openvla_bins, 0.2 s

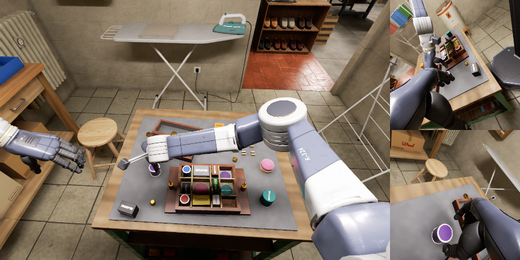R -159 120 714, 0 67 74, -48 -65 59, 36, tips 15 12 124, 15 82 126, 7 44 74, -10 40 66, -21 39 60. L -397 114 548, 0 67 74, -100 4 -4, 96, tips 15 12 123, 21 -106 124, 4 -106 125, -13 -107 122, -28 -104 102. Base. Camera 695, 0 -67 -74

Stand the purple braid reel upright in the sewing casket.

128 134 135 130 128 128 95 128 128 128 128 128 128 128 128 128 128 128 128 128 128 128 128 128 128 128 128 128 255 128 128 128 128 128 128 128 128 128 128 128 128 128 128 128 128 128 128
